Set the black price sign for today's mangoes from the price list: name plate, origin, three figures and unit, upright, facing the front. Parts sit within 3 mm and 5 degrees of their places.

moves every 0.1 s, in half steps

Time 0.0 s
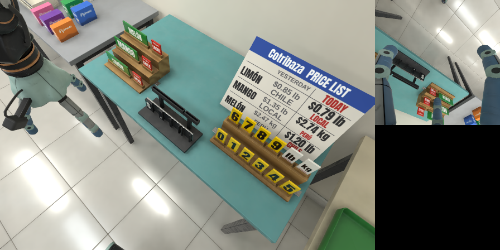C560 R437596310500600500415500552142t500418647i571541647m429541647e432521225

hold
B503501499
B510505497
B520510493
B530514490
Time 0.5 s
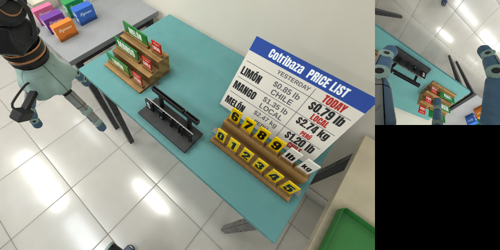C560 R439596316500600500415500553142t500418647i571541647m429541647e432521229

B539518487
B547521485
B553524483
B558526481
B559527481
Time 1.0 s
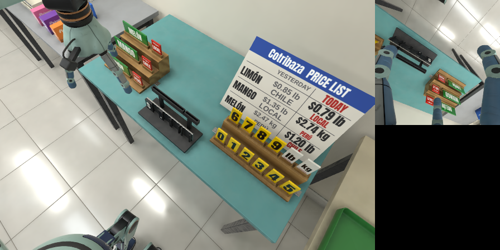C560 R451596346500600500419500558142t500418647i571541647m429541647e438521257

B561528480
B560527480
B558526481
B553524483
B546521485
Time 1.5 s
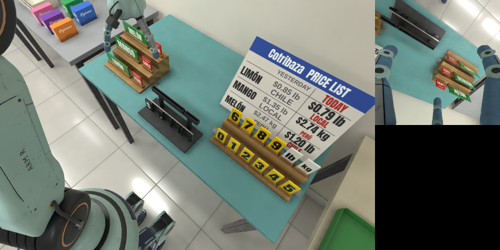C560 R466596378499600500423500564142t500418647i571541647m429541647e447521290

B539518487
B530514490
B521509493
B510505497
hold
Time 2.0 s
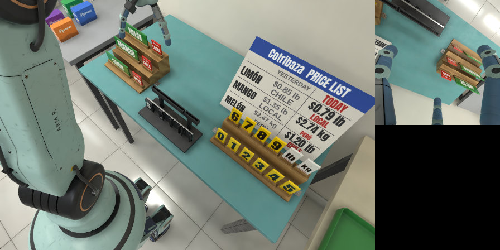C560 R473596390499600500425500566142t500418647i571541647m429541647e452521306

hold
hold
hold
hold
hold
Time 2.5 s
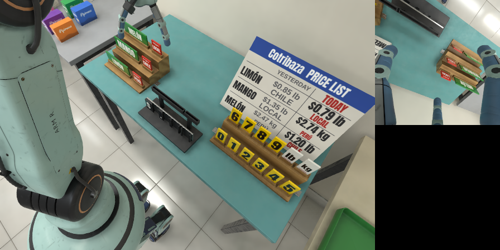C560 R472596389500600500425500566142t500418647i571541647m429541647e452521305

hold
R487512518500514500500t500507500i494497500m506497500
R474528536500528500500t500512500i490494500m510494500
R462544552500542500500t500511500i490494500m510494500
R455552559500552500500t500509499i491495499m509495499
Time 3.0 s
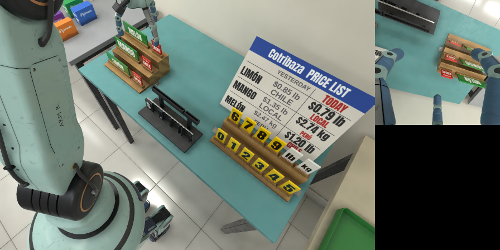C560 R466603397500600500443500582124t500430647i561535647m439535647e452523312

R454554561500558500500t500506500i491495500m509495500
R456554558502560501500t500505500i490495500m510495500
R459554557502562501500t500506500i490494500m510494500
R459554557502562501500t500507500i490494500m510494500
R457556556503562499500t500508500i490494500m510494500
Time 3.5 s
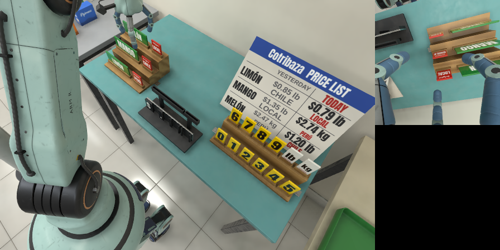C560 R454618413500600500496500600096t500440647i547527647m453527647e450532328

R457554556503562499500t500508500i490494500m510494500
R456554558502562501500t500508500i490494500m510494500
R457554560502562501500t500508500i490494500m510494500
R453558563502562501500t500508500i489494500m511494500
R453560563502558501500t500511500i489494500m511494500
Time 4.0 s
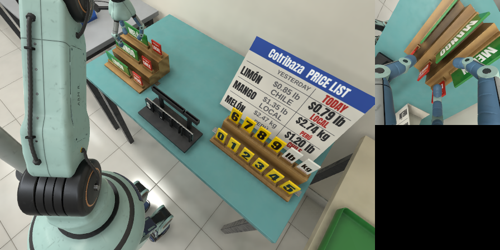C560 R442633429500600500552500585065t500452647i532518647m468518647e445546344

R456558558502542501500t500512500i489494500m511494500
R462552552502526501500t500512500i495497500m505497500
R467544543500514500500t500512500i495497500m505497500
R476532532t500512500i497498500m503498500
R487520518t500503499i494496498m506496498
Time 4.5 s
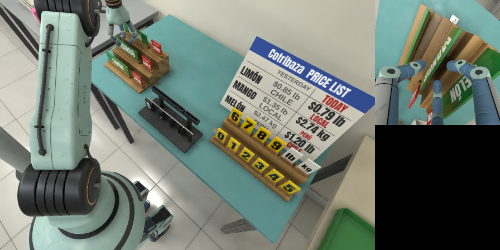C560 R433645441500600499567500575039t500470647i523513647m477513647e439563356

R497506505t500512496i482489492m518489492
Rt500504499i495497498m505497498
Rt500513497i489494495m511494495
R500502500t500500502i504503504m496503504
R503514499t500501502i502501504m498501504
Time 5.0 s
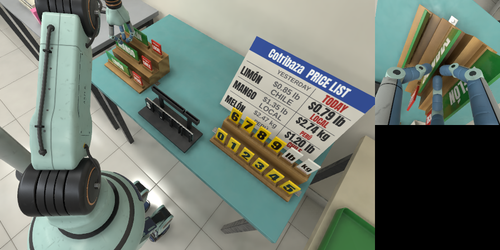C560 R433645441500600500566500575017t500479645i513507644m487507644e439564357

R504526498503498499500t500500502i503502504m497502504
R503526499t500503501i499499502m501499502
R501520498t500505500i496498500m504498500
R500512500t500505500i496497500m504497500
Rt500505500i495497500m505497500
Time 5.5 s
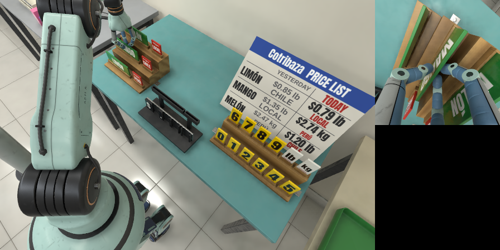C560 R433651441500600501566499575013t500484646i512507647m488507647e439564357

Rt500505500i495497500m505497500
Rt500505500i495497500m505497500
Rt500499500i495497500m505497500
Rt500503499i496498498m503498498
Rt500515492i483490488m517490488
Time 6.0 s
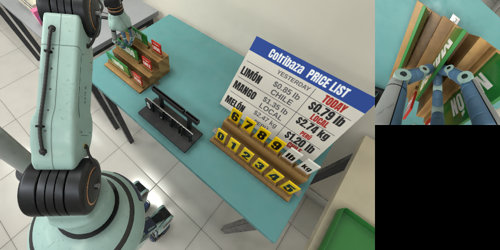C560 R433651441500600501566499575005t500485647i507504647m493504647e439564357

Rt500527484i472483475m528483475
R500496500t500531478i467480466m534480466
R500492500t500529479i467480466m533480466
R500478500t500529480
R500466500
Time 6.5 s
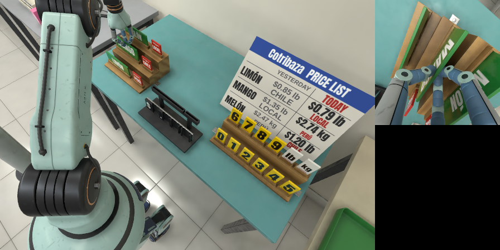C560 R433647441500600501566499575000t500489645i505504645m495504645e439564357

R500456500
R500458500
R500474500
hold
hold
hold
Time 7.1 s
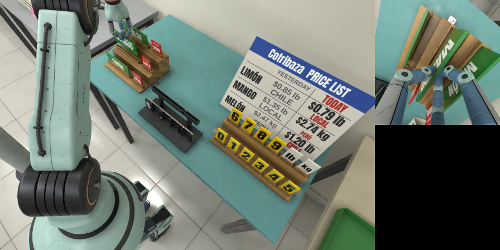C560 R433641441500600501566499575000t500489645i505504645m495504645e439561355

R501488475
R504476446
R518472424500500496500
R535474411502500492500
R549478411502500492500
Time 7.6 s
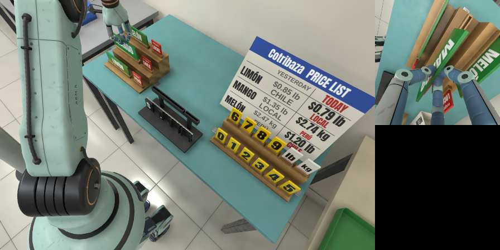C560 R437636426503600503566496575000t500489645i505504645m495504645e442545343

R558482411501502491500
R564486413500502488500
R563488414502500489500
R564488413502500489500
R564488413503502488500
